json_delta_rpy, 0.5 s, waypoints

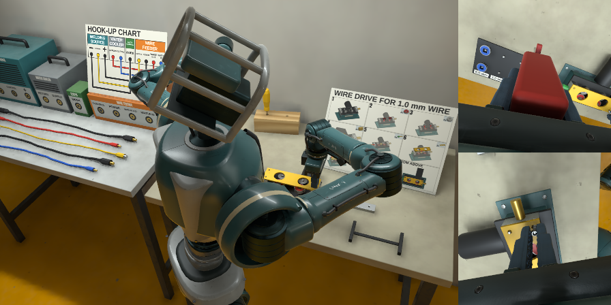R 394 87 125, 0 0 -100, -74 -67 0, 8. L 251 419 291, 0 0 -100, 78 -63 0, 42. Base. Camera -175 -689 1045, 27 73 -63, 91 -41 -8

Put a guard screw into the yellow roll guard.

{"right": {"position": {"x": 1.2, "y": 1.6, "z": 0.0}, "grip": 0.05}, "left": {"position": {"x": -0.1, "y": -0.2, "z": 1.1}, "grip": 0.23}, "base": {"forward": -0.1, "left": 0.0, "turn_left": 0.0}}
